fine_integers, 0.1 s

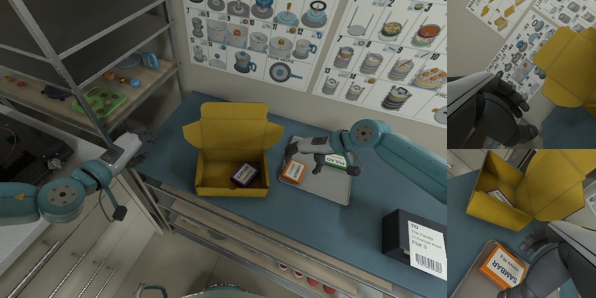R 494 -250 55, 0 0 -100, 53 85 0, 72, tips 15 3 125, 21 90 125, 4 90 125. L 462 198 182, 64 -18 -75, -65 40 -65, 24, tips 15 -27 124, 21 -67 126, 4 -66 125. Base. Head 0 52. Camera 117 0 620, 62 0 -79, 0 -100 0
49413,-24966,5527,-8641,-30198,38,7203,1525,294,12451,2116,9025,12532,362,8970,12543,46212,19783,18215,-13251,21884,-7060,2406,1520,-2736,12437,2125,-6674,12589,397,-6610,12493,0,0,0,5,9081

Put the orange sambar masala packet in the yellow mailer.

49418,-24368,3627,-8664,-30223,42,7224,1529,298,12450,2114,9037,12523,346,9008,12543,46201,19790,18224,-13249,21883,-7066,2386,1512,-2748,12436,2126,-6657,12585,391,-6676,12507,-5,12,-1,23,9078
